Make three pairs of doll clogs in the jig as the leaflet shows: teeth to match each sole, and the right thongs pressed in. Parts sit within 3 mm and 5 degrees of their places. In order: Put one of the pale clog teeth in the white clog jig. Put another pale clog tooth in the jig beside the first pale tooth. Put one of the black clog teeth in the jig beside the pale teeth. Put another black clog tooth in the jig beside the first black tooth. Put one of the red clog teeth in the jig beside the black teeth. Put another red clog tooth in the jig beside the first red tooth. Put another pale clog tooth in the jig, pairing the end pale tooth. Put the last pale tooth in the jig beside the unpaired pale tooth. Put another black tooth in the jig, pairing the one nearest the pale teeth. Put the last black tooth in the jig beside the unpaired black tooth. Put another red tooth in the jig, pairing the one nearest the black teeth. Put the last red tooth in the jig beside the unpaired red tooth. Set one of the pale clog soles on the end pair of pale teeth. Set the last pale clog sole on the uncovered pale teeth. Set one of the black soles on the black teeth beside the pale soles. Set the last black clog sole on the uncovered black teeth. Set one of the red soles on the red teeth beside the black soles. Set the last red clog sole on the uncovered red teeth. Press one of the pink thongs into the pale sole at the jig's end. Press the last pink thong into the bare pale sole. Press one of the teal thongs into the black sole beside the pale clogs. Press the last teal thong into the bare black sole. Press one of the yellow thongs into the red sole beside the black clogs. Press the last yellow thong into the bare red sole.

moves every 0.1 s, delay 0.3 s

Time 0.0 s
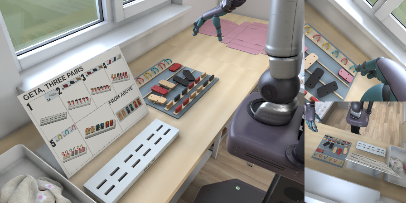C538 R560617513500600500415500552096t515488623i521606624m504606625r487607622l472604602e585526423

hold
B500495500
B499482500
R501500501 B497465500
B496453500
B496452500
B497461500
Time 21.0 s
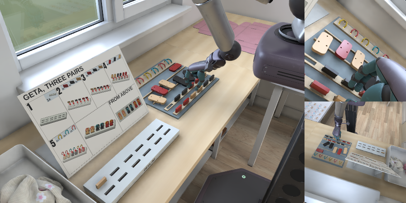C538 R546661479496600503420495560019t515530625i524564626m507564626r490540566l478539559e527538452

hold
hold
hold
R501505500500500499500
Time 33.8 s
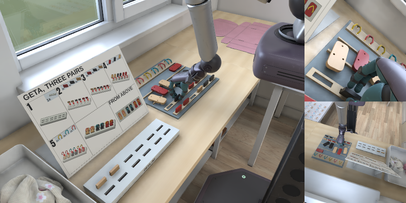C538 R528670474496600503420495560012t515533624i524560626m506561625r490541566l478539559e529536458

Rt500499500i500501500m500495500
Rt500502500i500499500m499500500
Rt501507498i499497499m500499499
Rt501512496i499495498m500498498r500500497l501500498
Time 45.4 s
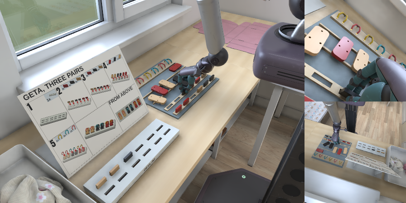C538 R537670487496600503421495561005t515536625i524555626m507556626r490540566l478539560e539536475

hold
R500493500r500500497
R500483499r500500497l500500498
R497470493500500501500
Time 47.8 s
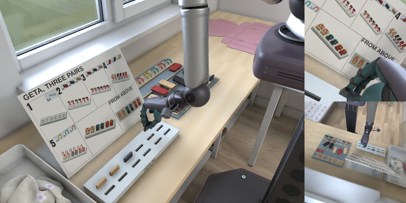C538 R496656412477597504423480561003t514537625i524555626m506556625r490543556l478542551e526528423

R495519489
R498517495
R500511499
hold
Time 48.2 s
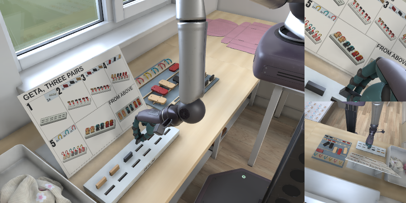C538 R490660401473596503424477561003t514537625i524555626m506556625r490543556l478542551e525534415

hold
hold
R501502500501502501500
R501504499502503501500
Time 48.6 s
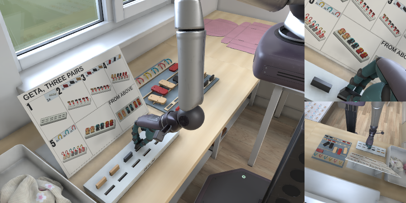C538 R490664400472596503424476561003t514537625i524555626m506556625r490543556l478542551e525539413

R501505499
R501504499
R503503500
R504502500
R506501500
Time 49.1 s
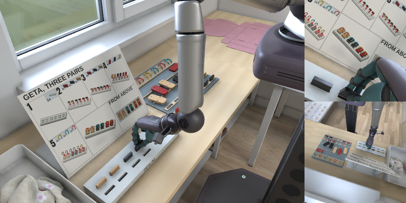C538 R490665400472596505426475563003t514537625i524555626m506556625r490543556l478542551e524541412

R505500501
R504500502499500497500
R502500503498500494500
R499500503497500491500
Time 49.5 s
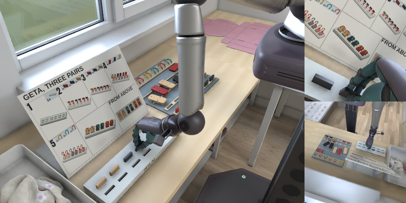C538 R491666400472596506426475563003t514538624i524555625m506557625r490543556l478542551e524542412

R498501502497500490500
R496502501499500489500
R496503500500500489500
R496503499502500490500
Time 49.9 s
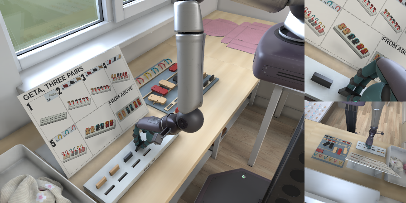C538 R491666400478597504425481563003t515538624i524555625m506557625r490543556l478542551e524539415

R497502499502500492500
hold
hold
hold
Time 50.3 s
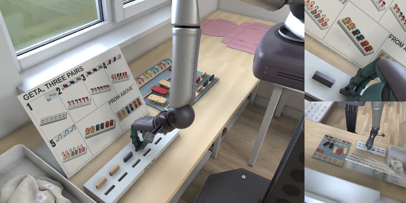C538 R490667400488599504423489563003t515538624i524555625m506557625r490543556l478542551e524538416

R500500500500500500500
hold
hold
R501500500
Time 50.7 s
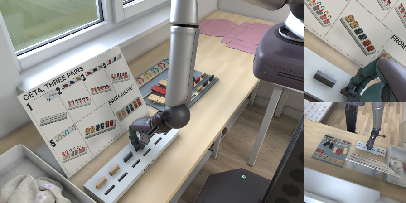C538 R489668400493600505423491563003t514538624i524555625m506557625r490543556l478542551e524538417

Rt501506498i499496499m500497499
Rt501500500i500499500m500499500
Rt500498500i500502500m500502500
R501499500t500496500i500504500m500504500
R502493501t500493500i500508500m500507500r500499502l500499501
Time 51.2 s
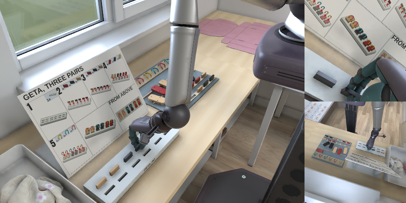C538 R489668400493600505423491563004t514537624i523556626m506557626r490543556l478542551e524538417

R502483502t501493500i500507499m500506499r500500504l501498505
R507472510500500500500t501494500m500503500r500499504
R515466521t501498500i500501500r500497504l500499502
R526471535500499499500r500498504l501498503
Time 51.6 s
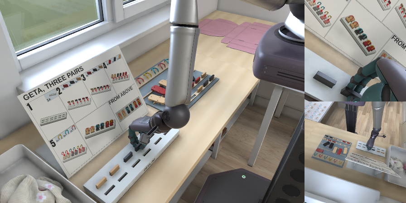C538 R489667400493600505423491563011t514534624i524560626m506561626r490543556l478542551e524538417

R534481546r500499504
R538491553499499499500r500501503e505483534
R540497556499499499500r500500502l500500502e504490537
R540499556r500500502e503494538
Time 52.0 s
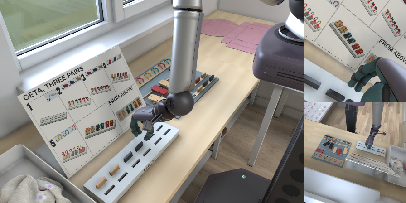C538 R494657407493600505422492562020t515529624i524564626m506564626r490540562l479539556e527525423

R540499556500499499500e504496538
R541499556l500501501
R541499556
R541500555499500499500
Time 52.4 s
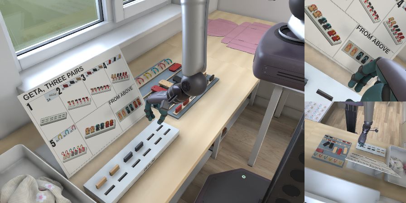C538 R506656426494600504422493562019t515529624i524564626m506564626r490540565l479538559e528522435

R539502553499499499500
R533507545
R526514534
R517519522
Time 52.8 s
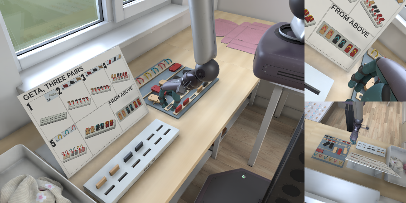C538 R518656442495600504421493561019t515529624i524564626m506564626r490540566l479539560e530522446

R510523512
R505519506
R502512502
hold
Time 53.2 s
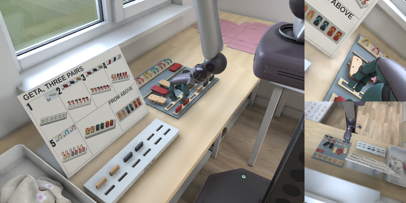C538 R527660455496600503421495561019t515529624i524564626m506564626r490540566l479539560e531529458

R501501501500500500500
hold
hold
R501505500
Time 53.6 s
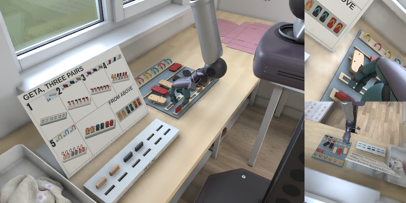C538 R528665456496600503421495561019t515529624i524564626m506564626r490540566l479539560e530533458

R502511500
R502515500
R502514500
R501509500
hold
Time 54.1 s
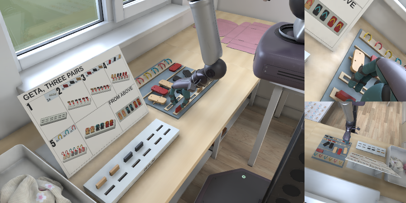C538 R528666456496600503421495561019t515529624i524564626m506564626r490540566l479539560e530534458

hold
Rt500505500i500494500m500494500
hold
Rt500505500i500494500m500494500
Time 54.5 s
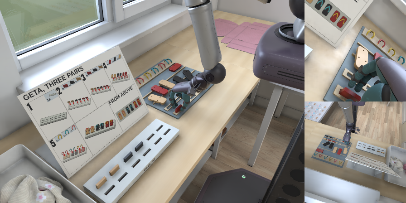C538 R528670456496600503421495561019t515529624i524564626m506564626r490540566l479539560e529538458

Rt500505500i500494500m500494500
Rt500504500i500494500m500494500
Rt500505500i500493499m500494499
Rt500503499i499497499m500498499
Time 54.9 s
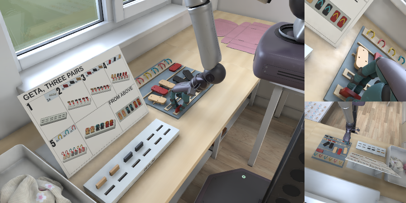C538 R528670456496600503421495561008t515534624i524558626m506558626r490540566l479539560e529538458

Rt501509497i499497498m500497498r500500498l500500498
Rt502514495i498496498m500496497r500500497l501500497
Ri499495498
Ri499493498m500493497r500500497l501501497
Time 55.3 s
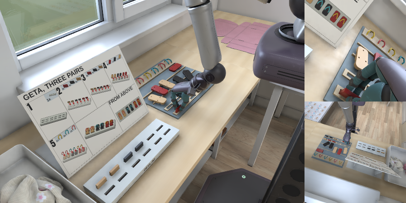C538 R528670456496600503421495561005t515534625i524554626m506554626r490540566l479539560e529538458

Rt501512496r500500497
Rm499493497l500500498
Rr500500497l500500498
hold
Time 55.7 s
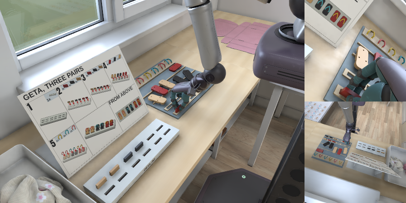C538 R528670456496600503421495561003t515536624i524555626m507555626r490540562l479540556e529538458

Rr500501497l500501498
hold
R501494500
R502484500r500501498l500501498
R498471495500500501500
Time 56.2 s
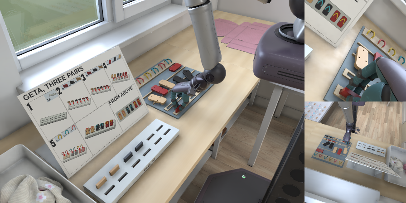C538 R528670456496600503421495561003t515536624i525554626m506555626r490541558l479540553e529538458

R492461485500500504500
R483462472500500506500r499501499
R474474459500500507500
R468487450500500507500
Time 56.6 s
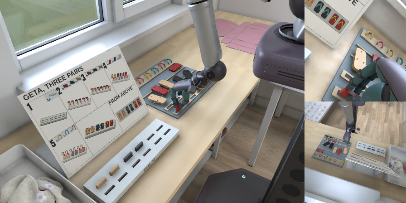C538 R528664455495600503421494561003t515536624i525554626m506555626r490542556l478541551e530531457

R464495445500500507500
R463498444500500507500
R463499444500500507500e491508465
R466501447500500506500
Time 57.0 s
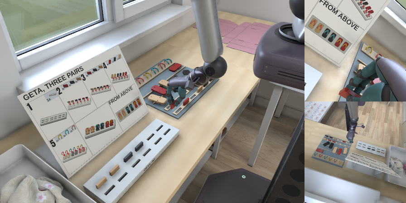C538 R519656442488599503421488561003t515536624i525554626m506555626r490542556l478542551e528526446

R469503451499500506500
R475506461499500506500
R482511471499499505500
R489516482500499504500
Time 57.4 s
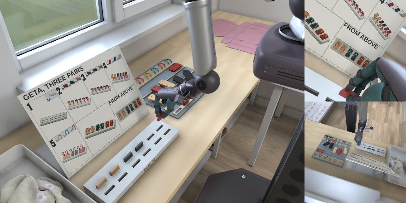C538 R506656424481598503422483561003t515536624i525554626m506555626r490542556l478542551e526530435

R494519490
R498517496
R500511499
hold
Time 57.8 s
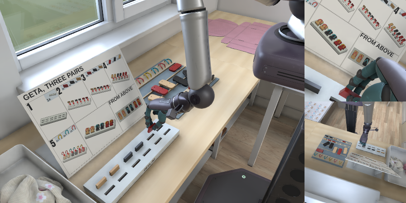C538 R500659415476597502423480560003t515536624i525554626m506555626r490542556l478542551e524534430

hold
hold
R502501500501501502500
R502502500501501503500
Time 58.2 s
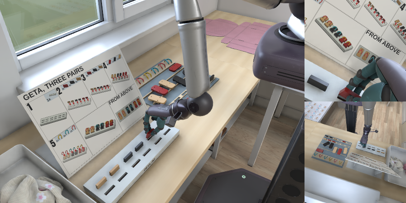C538 R499664414475597503423478560003t515536624i525554626m506555626r490542556l478542551e523539428

R503504500501501503500t502512496i498493497r500501500
R502503500
R504503500
R505502500
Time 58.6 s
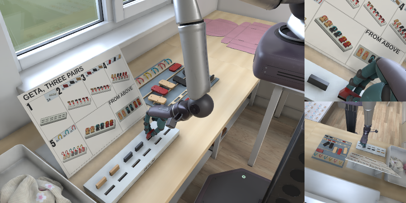C538 R499665414473596504424476561003t515536624i524554626m506555626r490543556l478542551e523541427

R506501500
R505500500
R504500501499500498500
R502500502498500495500
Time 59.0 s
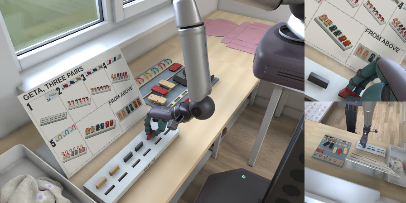C538 R500666414472596504424476561003t515536624i524554626m506555626r490543556l478542551e523542427

R499501503497500491500
R497502503497500489500
R496503502499500488500
R496503500501500488500
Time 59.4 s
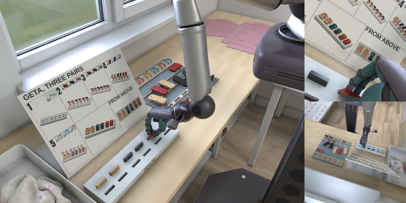C538 R501666414475597503424478561003t515536624i524554626m506555626r490543556l478542551e523542427

R497503499502500490500
R497503498502500492500
hold
hold
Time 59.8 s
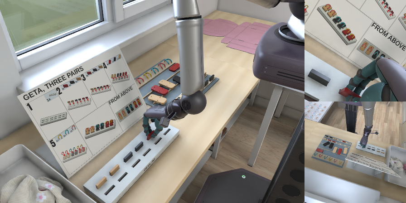C538 R499667414488599502422489561003t516536624i524554626m506555626r490543556l478542551e524538430

hold
hold
Rt502510497i498495498m500496498
R501499501t501503499i499498499m500498499
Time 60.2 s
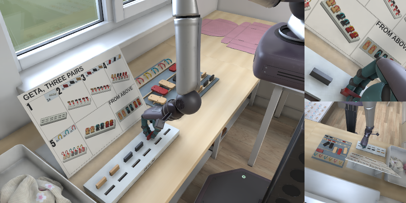C538 R499668414493600504421492561003t515536624i524554626m506554626r490543556l478542551e524537429

Rt500499500i500501500m500501500
R502497501t500497500i501503500m500503500
R502488501t500495500i500505500m500505500
R504478504t500499500i500503500m500503500r500499502l500499501
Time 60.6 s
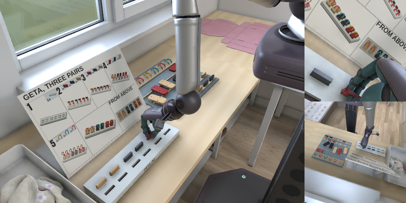C538 R499667414493600504421492561005t515535624i524555626m506555626r490543556l478542551e524537430

R511469514500500500500t500495500i500507500m500507500r500500503
R520467527500500499500t500498500r500498506l501498505
R530475540i500504500r500499503
R536486549m500501500r500499502l500499503e509483535
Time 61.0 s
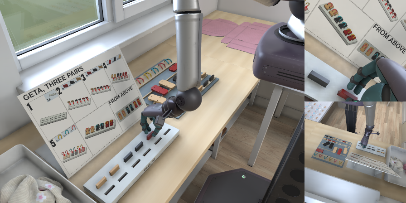C538 R500662415493600504421492561013t515532625i524560626m506560626r490542558l478541552e525531431

R540495553r500498504l500500502e508493538
R541498555500500499500r500499505e509497541
R541499555r500499503l501500502
R541499555r500500502
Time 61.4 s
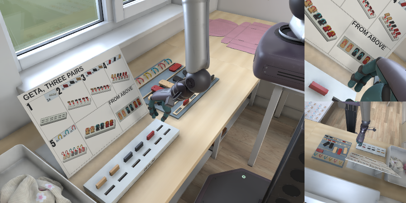C538 R510656429494600504421493561019t515529624i524564626m506564626r490541562l478539556e528524441

R540499555r500500501l500500502
R540500554l500500502
R538501552500500499500
R536504548
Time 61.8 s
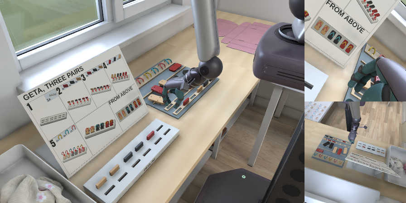C538 R521656445495600504421494561019t515529624i524564626m506564626r490540566l479539558e531524451

R529510538
R521516528
R512521516
R506522509
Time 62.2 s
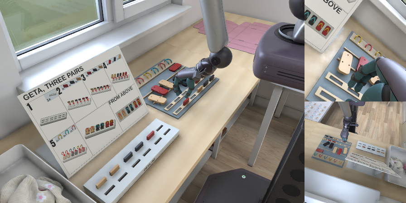C538 R533656462495600504421494561019t515529624i524564626m506564626r490540566l478539559e536524465

R503516504500500500500
R502509501
hold
hold
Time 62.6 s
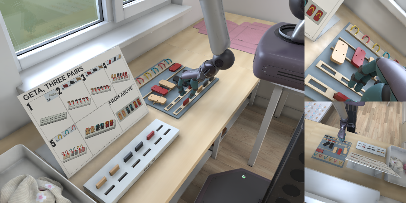C538 R537663468496600503421495561019t515529624i524564626m506564626r490540566l478539559e537531472

hold
R500505500
R500511500
R501515500
R501514500
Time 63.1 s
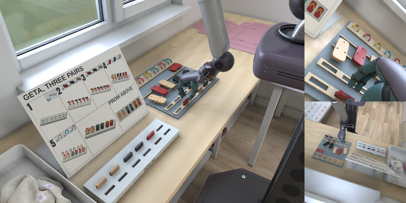C538 R537665468496600503421495561019t515529624i524564626m506564626r490540566l478539559e537534472

R502509500
R501504500500499500500
hold
R501500500t500505500i500494500m500494500
